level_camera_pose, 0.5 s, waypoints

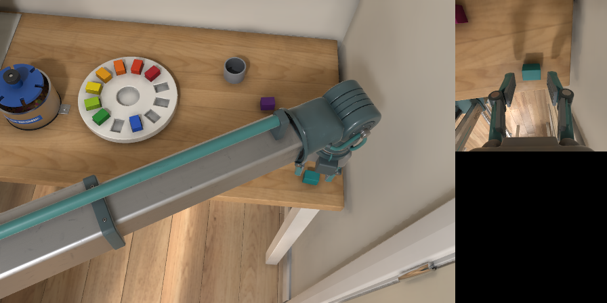R 201 754 320, 0 100 0, 98 0 -21, 48. Base. Camera 801, 3 90 43, 100 -4 0
R550688330500600500598500479048 B500500500

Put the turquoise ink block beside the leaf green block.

R550693330
